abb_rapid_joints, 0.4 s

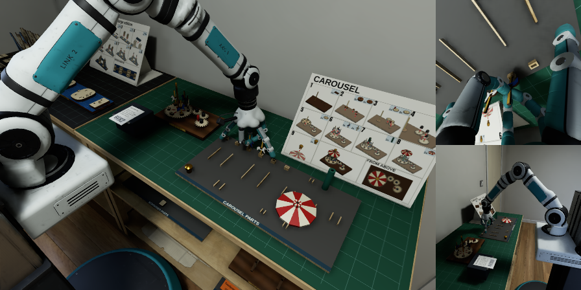R joints 21 42 94 -12 38 -10, 615 -241 53, 6 -16 -99, 100 -3 7, 3, tips 0 -9 132, 106 -35 135, 6 7 133, -7 7 133, -107 -34 134. Torso joints 684. Base. Camera -31 -570 644, 61 45 -65, 60 -80 1
MoveAbsJ [20.6,42.2,94.0,-11.6,37.7,-10.0], vmax, fine, tool0;
g_MoveTo 2.7;
Set_thumb [0.0,-8.8,132.3];
Set_index [106.4,-34.7,134.7];
Set_middle [6.1,7.2,133.1];
Set_ring [-6.5,7.3,133.4];
Set_little [-106.5,-34.4,134.1];
Set_torso [683.7];
Set_base [0.0,0.0,0.0];

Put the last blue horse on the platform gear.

MoveAbsJ [20.6,40.6,93.9,-11.2,39.3,-10.5], vmax, fine, tool0;
g_MoveTo 0.0;
Set_thumb [0.0,-1.2,126.3];
Set_index [99.1,-32.3,139.9];
Set_middle [0.2,0.2,126.2];
Set_ring [-1.2,0.8,126.7];
Set_little [-97.0,-31.3,140.9];
Set_base [0.0,-0.1,0.0];
